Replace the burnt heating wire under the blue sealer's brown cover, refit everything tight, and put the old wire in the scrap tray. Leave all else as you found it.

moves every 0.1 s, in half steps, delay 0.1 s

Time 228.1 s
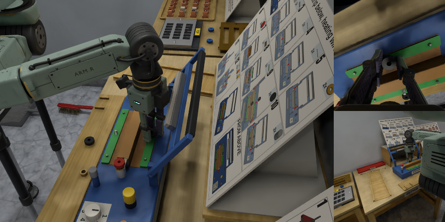C540 R484646401499600500453500412025e398602383

R500500500500426498500
R500500500500444500500
R500500500500472500500
hold
hold
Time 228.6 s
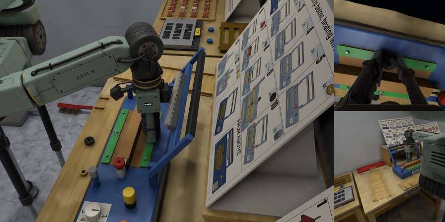C540 R485646401500600500506500400025e399606382

R500500500500500500500
hold
R500498500e498488502
hold
R500500500
hold
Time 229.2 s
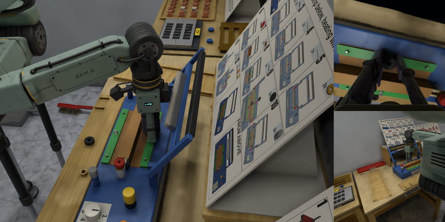C540 R485646401500600500507500400025e398604383

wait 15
R502500500500500500515
hold
R500500500
hold
hold
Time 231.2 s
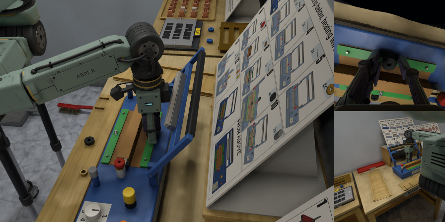C540 R485646401500600500507500400039e399604383

hold
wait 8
R500500500500530500494e493464505
R500500500500560500500e490452506
R500500500500574500500
R500500500500584500500e495482503
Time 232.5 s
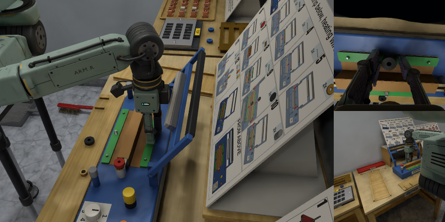C540 R485646401500600500485500401035e397599383

R500500500500588500500
R498498500500592500500e495480503
R500500500500594500500
R500500500500594500500e495476505
R500502500500592500500
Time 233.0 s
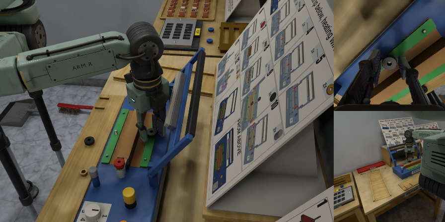C540 R485646401499600500416499446034e397594384

R500498500500586498500e498494502
R500500500500580498500
R500500498500570500500
R500500500500540500500
R500500500500512500500
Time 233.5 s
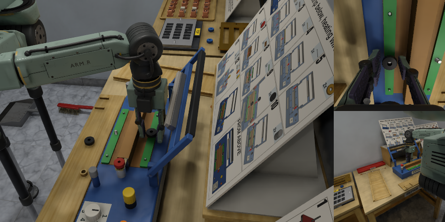C540 R485646401500600500402500521034e396591385

R500500500
hold
R500500500500500500466
R500500500
hold
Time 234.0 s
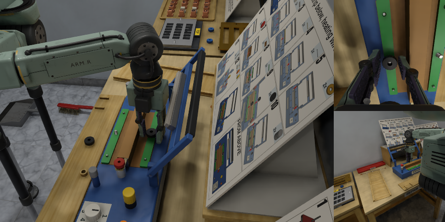C540 R485646401500600500404500526033e396590385

hold
hold
R502500500
hold
R500500500
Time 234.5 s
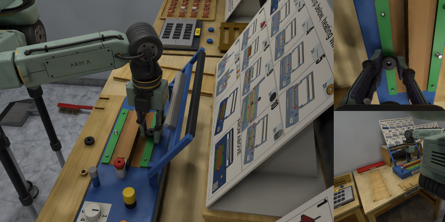C540 R484646401500600500404500527025e396590385

hold
hold
hold
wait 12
R500500500500492500500
R500500500500480500500
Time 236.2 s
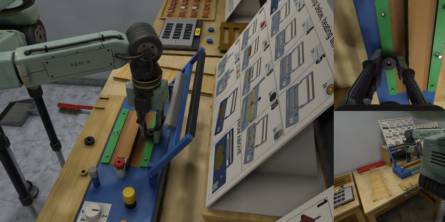C540 R484646401500600500403500526025e396591385

R500500500500472500500
R500500500500470500500
R500500500500470500500
R500500500500470500500
R500500500500470500500
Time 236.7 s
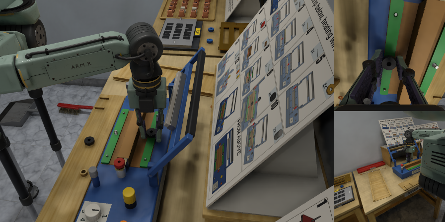C540 R484646401500600500400500500025e396593384

R500500500500468500500
R500500500500470500500
R500500502500470500500
R500500502500470500500
R500500500500470500500
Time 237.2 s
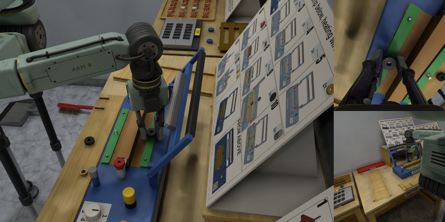C540 R484646401500600500404500471025e396595384

R500500500500470500500
R500500500500470500500
R500500500500468500500
R500500500500470500500
R500500500500470500500
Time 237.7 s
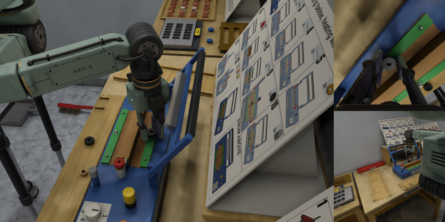C540 R484646401500600500417499444025e397598383

R500500500502470500500
R500500500502476500500
hold
hold
hold
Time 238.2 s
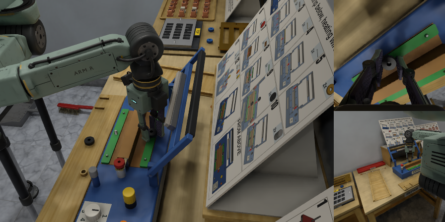C540 R484646401499600500429500429025e397600383

R500500500500484500500
R500500500500452500500
R500500500500432500500
R500500500500426500500
R500500500500424500500
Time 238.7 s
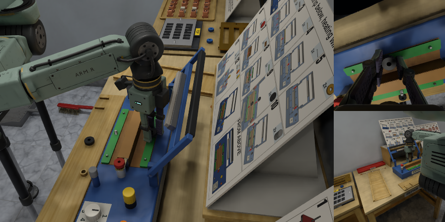C540 R485646401500600500460500408025e398602383

R500500500500426500500
R500500500500444500500
R500500500500472500500
hold
hold
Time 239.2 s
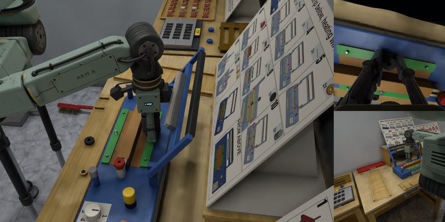C540 R485646401500600500507500400025e399606382

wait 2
R500498500e498488502
hold
R500496500e496482501
R500500500e500502500
hold
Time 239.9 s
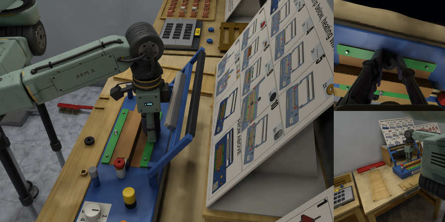C540 R485646401500600500506500400025e398604383

hold
hold
hold
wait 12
R500500500500500500514
hold
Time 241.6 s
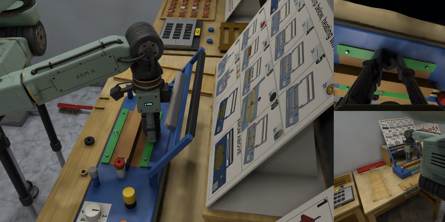C540 R485646401500600500506500400025e399605383

hold
hold
hold
hold
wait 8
R500500500500528500495e493464505
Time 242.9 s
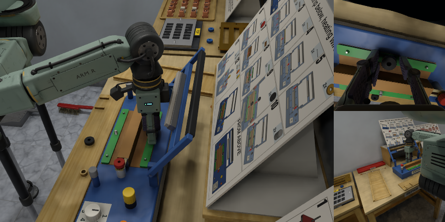C540 R485646401500600500506500400039e399605383

R500500500500560500500e490452506
R500498498500578500500
R500500500500582500500e497482503
R500502500500586500500
R500500502500592500500e495480503
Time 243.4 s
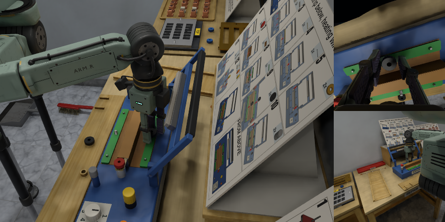C540 R485646401499600500448499415034e397597384

R500500500500596500500
R500500500500594500500e495478505
R498500500500588500500
R498500500500586500500
R500500500500578498500
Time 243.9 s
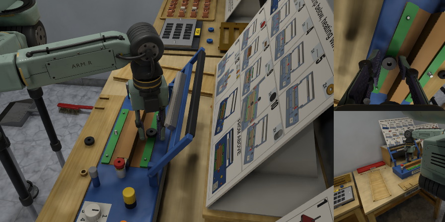C540 R484646401499600500401499486034e396592385

R500500500500568500500
R500500500500542500500
hold
hold
R500500500500500500466
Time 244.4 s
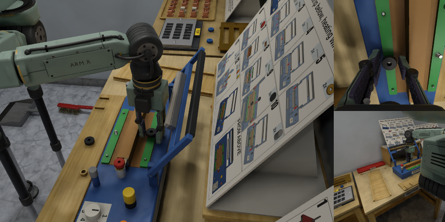C540 R484646401500600500403500526034e396590385

hold
hold
hold
hold
hold
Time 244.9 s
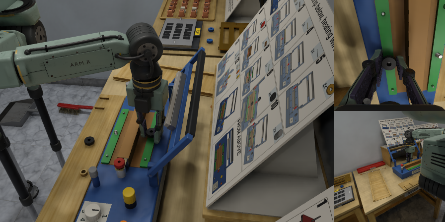C540 R484646401500600500404499526025e396590385

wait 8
R500500500
hold
hold
hold
hold
hold
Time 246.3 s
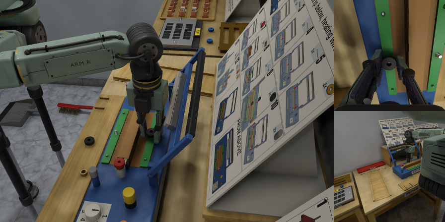C540 R484646401499600501403499526025e396590385

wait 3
R500500500500492500500
R500498500500480500500
R500498500500472500500
R500498500500470500500
R500498500500470498500
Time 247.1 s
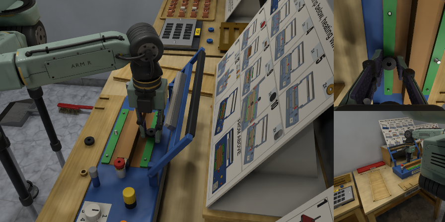C540 R484646401499600500401499511025e396591385

R500498502500470498500
R500498502500468500500
R500498502500468500500
R500498500500470498500
R500498500500470498500
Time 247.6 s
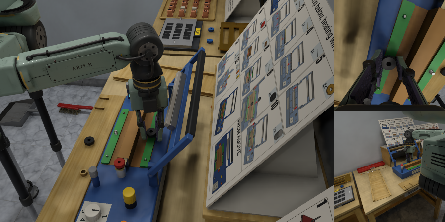C540 R484646401499600500402499482025e396594384

R500498500500468500500
R500498500500470500500
R500498500500472498500
R500498500500470498500
R500498500500470500500
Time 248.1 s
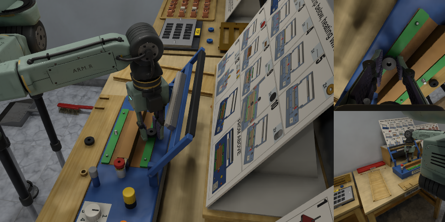C540 R484646401499600500411499455025e397597384

R500498500500470500500
R500498500500470498500
R500498500502470500500
R500498500502476500500
R500498500500488498500
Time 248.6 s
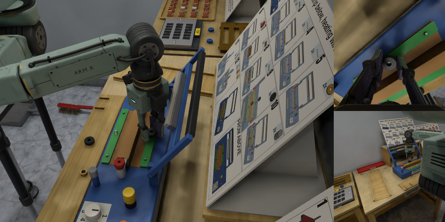C540 R484646401499600500427499431025e397599383

hold
hold
R500498500500484500500
R500498500500454500500
R500498500502432498500
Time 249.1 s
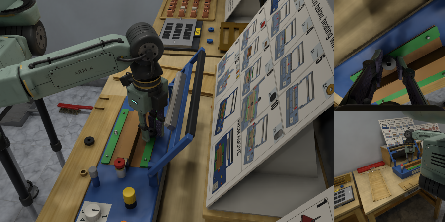C540 R484646401499600500436500423025e398600383

R500498500502424500500
R500498500500424500500
R500498500500426498500
R500498500502442500500
R500498500500472500500
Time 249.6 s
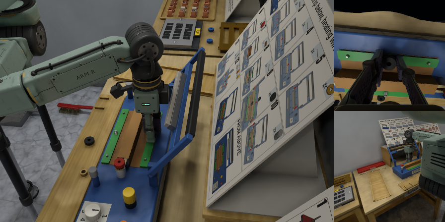C540 R485646401500600500500500400025e399605382

hold
hold
hold
R500498500500500500500e498490502
hold
R500496500e496484501
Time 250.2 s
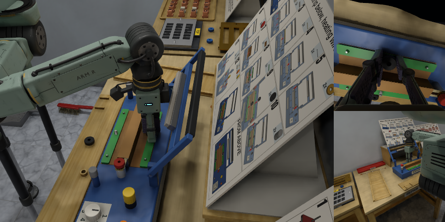C540 R485646401499600500507500400025e399605383

hold
R500500500e502508500
hold
hold
hold
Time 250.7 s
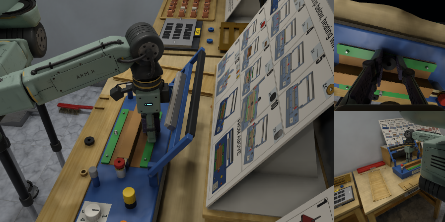C540 R485646401499600500507500400025e399605383

hold
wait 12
R500500500500500500515
R500500500500500500514
hold
hold
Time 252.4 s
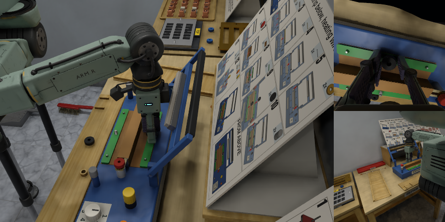C540 R485646401499600500507500400034e399605383

hold
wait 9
R500500500500530500495e491462504
R500500500500560500500e489450506
R500498500500574500500
R500500500500582500505e495482503
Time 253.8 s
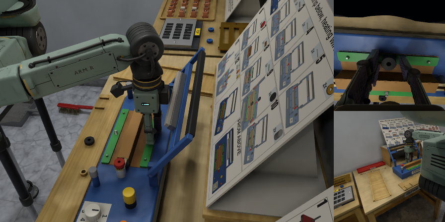C540 R485646401499600500484500401039e397599383

R500500500500590500500
R500500500500592500500e495480505
R498500500500594500500
R498500500500594500500e493478505
R500500500500592500500
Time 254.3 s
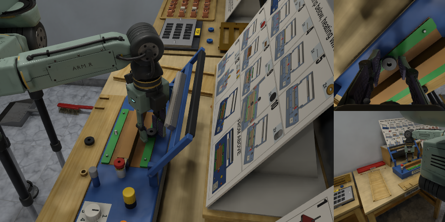C540 R484646401499600500416499446034e396594385

R502500500500588498500e498494502
R500500500500578498500
R500500500500568500500
R500500500500540500500
R500500500500514500500
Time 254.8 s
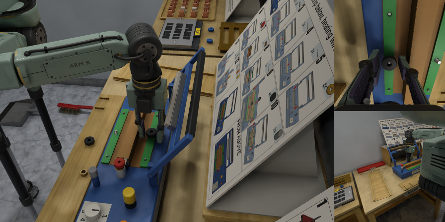C540 R484646401500600500402500521034e396591385

hold
hold
R500500500500498500466
hold
hold
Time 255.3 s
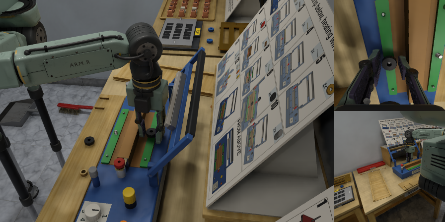C540 R484646401500600500404500526033e395591385

hold
hold
R502500500
hold
hold
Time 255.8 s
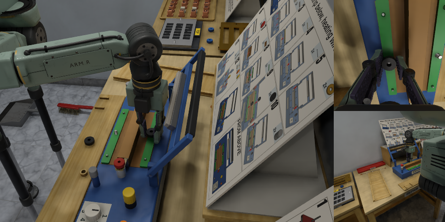C540 R484646401500600500403500526025e396591385

hold
R500500502
hold
hold
hold
R500500500
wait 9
R500500500500494500500
R500500500500482500500
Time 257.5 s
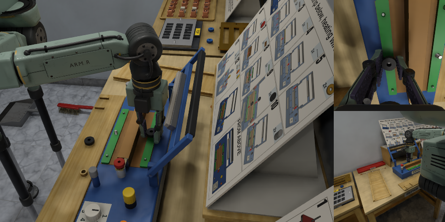C540 R484646401500600500403500526025e395591385

R500500500500472500500
R500500500500468500500
R500500500500468500500
R500500500500470500500
R500500502500470500500
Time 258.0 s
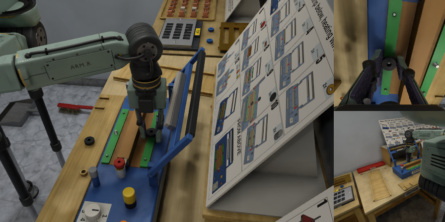C540 R484646401500600500400500502025e396593385

R500500502500470500500
R500500500500468500500
R500500500500468500500
R500500500500470500500
R500500500502470500500
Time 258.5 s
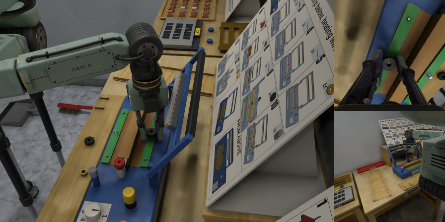C540 R484646401500600500404500473025e396596384

R500500502500470500500
R500500500500470500500
R500500500500470500500
R500500500500470500500
R500500500502470500500
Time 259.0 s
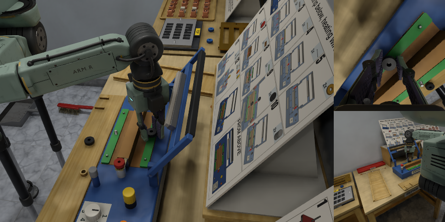C540 R484646401500600500415500447025e397598384

R500500500500470500500
R500500502500476498500
hold
hold
R498500500502494500500
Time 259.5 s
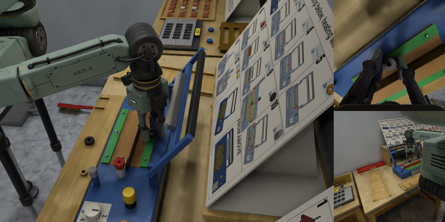C540 R485646401500600500429500430025e397600383

R500500500502468500500
R500500502500440500500
R500500502500428500500
R500500500502426500500
R500500500500426500500
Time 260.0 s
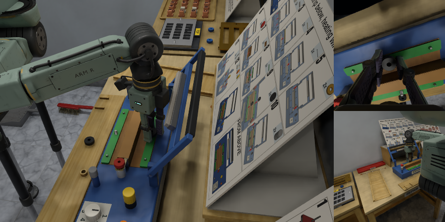C540 R485646401500600500460500408025e398603383

R500500500500430500500
R500500500502458500500
R500500500500484500500
hold
hold
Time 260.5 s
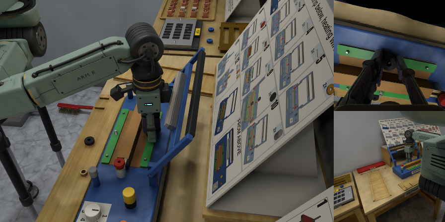C540 R485646401500600500507500400025e399607382

hold
Re498490502
R500498500
Re496484501
R500496500
R500500500e502508500
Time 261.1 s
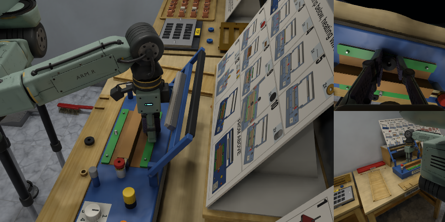C540 R485646401500600500507500400025e399605383

hold
hold
hold
hold
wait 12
R500500500500500500515
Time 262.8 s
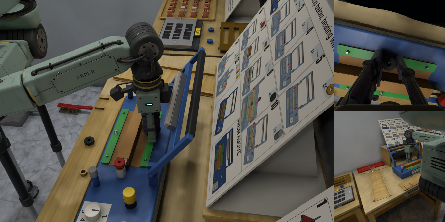C540 R485646401500600500507500400025e399606383

hold
hold
hold
hold
hold
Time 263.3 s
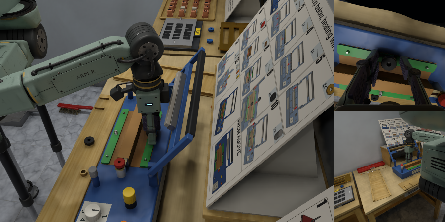C540 R485646401500600500507500400040e399606383

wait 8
R500500500500528500493e491462504
R500500500500560500500e489450506
R500498500500576500500
R500500500500584500500e495482503
R500500498500588500500
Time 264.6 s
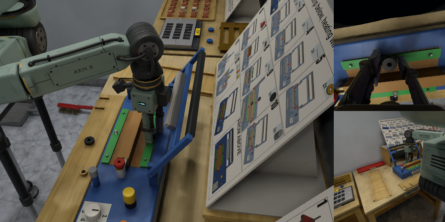C540 R485646401500600500462500407033e397599384

R500500500500592500500e495478505
R500500500500594500500
R500498500500594500500e494476507
R500500500500590500500
R498500500500588498500e496494501
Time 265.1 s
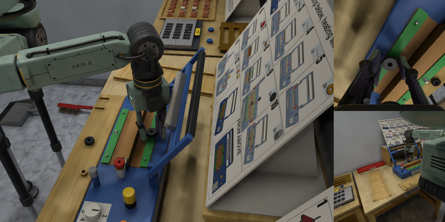C540 R485646401500600500405500469033e396593385

R500500500500578498500
R500502500500568500500
R500502500500542500500
R500500500
hold
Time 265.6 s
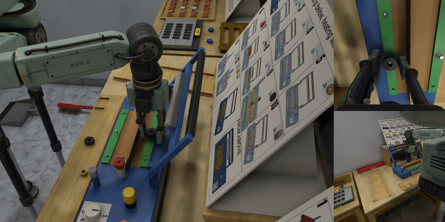C540 R485646401500600500403500526033e396591385

R500500500500500500500
hold
R500500500500500500467
hold
hold
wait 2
